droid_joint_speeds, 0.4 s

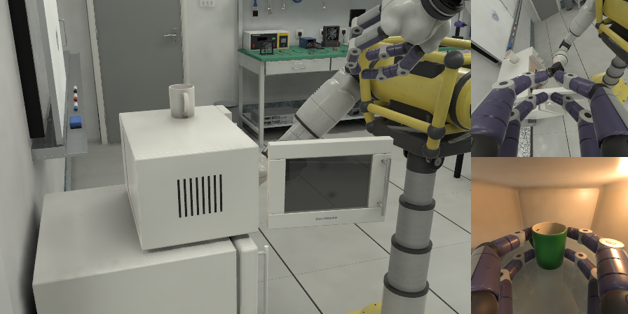R joints 42 14 -60 109 -30 -74 153, 864 -21 956, 100 3 -9, 4 -100 0, 72, tips 29 -48 234, 29 49 234, -29 48 234, -29 -47 234. L joints 83 58 -31 107 -50 91 -138, 529 293 1346, 7 -81 -59, -89 21 -40, 12, tips 29 23 233, 29 -15 232, -29 -15 232, -29 15 232. Torso joints 559. Camera 1284 1262 1540, -37 -86 -35, -92 40 -1

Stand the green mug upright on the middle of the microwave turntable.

[0.00, 0.00, 0.00, 0.00, 0.00, 0.00, 0.00, 0.56, 0.000, -0.058, 0.006, 0.000, 0.067, 0.009, 0.000, 0.070, 0.009, 0.000, -0.070, 0.009, 0.00, 0.00, 0.00, 0.00, 0.00, 0.00, 0.00, 0.90, 0.000, 0.000, 0.000, 0.000, 0.000, 0.004, 0.000, 0.000, 0.004, 0.000, 0.003, 0.001, 0.000]
